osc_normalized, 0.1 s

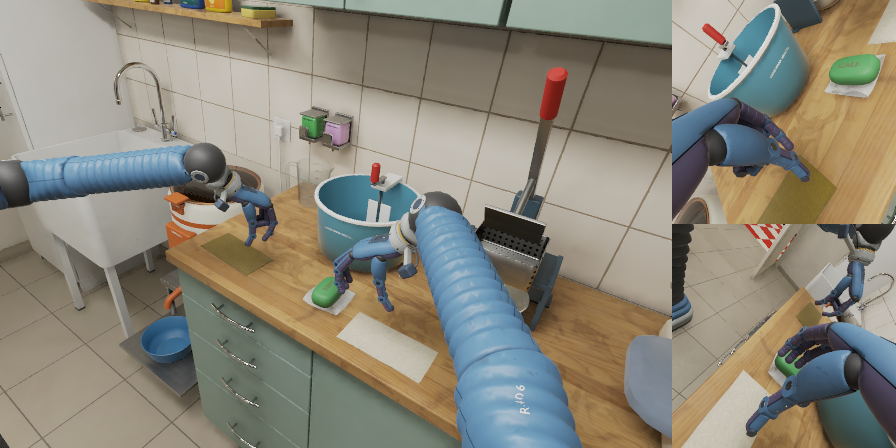R 736 -319 133, 0 0 -100, -7 100 0, 88, tips 15 -10 142, 23 93 142, 6 93 142, -11 94 137. L 765 19 112, 0 0 -100, -91 42 0, 13, tips 16 -21 144, 15 -64 142, 6 -34 81, -9 -32 71. Camera 179 -591 669, 72 46 -52, 57 -82 6

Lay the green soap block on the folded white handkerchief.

done
